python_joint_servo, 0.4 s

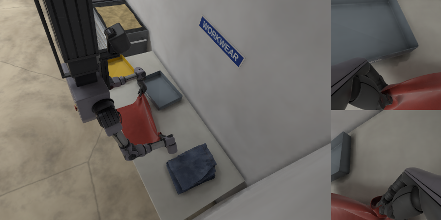R joints 9 18 78 63 -80 32, 445 -228 912, -33 87 -37, 74 -1 -67, 0, tips 14 43 124, 21 51 126, 5 49 126, -11 47 122, -28 49 110. L joints 22 7 69 34 -92 21, 481 216 912, -55 -57 -61, -74 1 67, 0, tips 14 -43 124, 21 -51 126, 5 -50 127, -11 -47 122, -28 -48 110. Torso joints 626. Base. Camera -117 -817 2415, 39 43 -81, 86 -49 16
right.servo_j([0.155, 0.318, 1.367, 1.104, -1.404, 0.565])
right.gripper.move(0.000)
right.move_thumb(0.014, 0.043, 0.124)
right.move_index(0.021, 0.051, 0.126)
right.move_middle(0.005, 0.049, 0.126)
right.move_ring(-0.011, 0.047, 0.122)
right.move_little(-0.028, 0.049, 0.110)
left.servo_j([0.392, 0.126, 1.204, 0.593, -1.612, 0.359])
left.gripper.move(0.000)
left.move_thumb(0.014, -0.043, 0.124)
left.move_index(0.021, -0.051, 0.126)
left.move_middle(0.005, -0.050, 0.127)
left.move_ring(-0.011, -0.047, 0.122)
left.move_little(-0.028, -0.048, 0.110)
torso.move(0.626)
base.move(0.000, 0.000, 0.000)

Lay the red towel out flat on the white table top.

right.servo_j([0.193, 0.301, 1.297, 1.080, -1.407, 0.532])
right.move_thumb(0.020, 0.080, 0.104)
right.move_index(0.019, 0.028, 0.115)
right.move_middle(0.005, 0.038, 0.119)
right.move_ring(-0.011, 0.048, 0.122)
right.move_little(-0.029, 0.049, 0.110)
left.servo_j([0.407, 0.124, 1.152, 0.599, -1.569, 0.341])
left.move_thumb(0.021, -0.077, 0.105)
left.move_index(0.019, -0.028, 0.115)
left.move_middle(0.005, -0.038, 0.120)
left.move_little(-0.029, -0.049, 0.109)
